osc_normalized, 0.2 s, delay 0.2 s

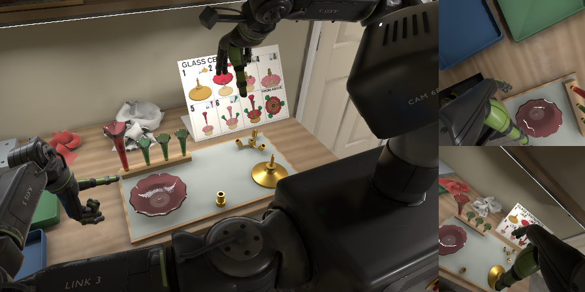R 422 59 388, 0 0 -100, 100 0 0, 96, tips 15 -12 123, 23 106 124, 6 106 125, -10 40 66, -21 39 60. L 434 399 121, 20 -80 -57, 14 -55 82, 96, tips 15 12 123, 23 -106 124, 6 -106 125, -10 -40 66, -21 -39 60. Base. Camera -135 324 700, 71 -30 -63, -39 -92 0

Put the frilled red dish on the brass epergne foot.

[0.000, 0.000, 0.000, 0.000, 0.000, 0.000, -1.00, 0.000, 0.000, 0.000, 0.000, 0.000, 0.000, 0.000, 0.000, 0.000, 0.000, 0.000, 0.000, 0.000, 0.000, 0.000, 0.016, -0.059, -0.082, 0.006, 0.009, 0.004, -0.46, 0.001, -0.048, 0.003, 0.003, 0.045, 0.003, 0.000, 0.046, 0.000, 0.000, 0.000, 0.000, 0.000, 0.000, 0.000, 0.000, 0.000, 0.000]
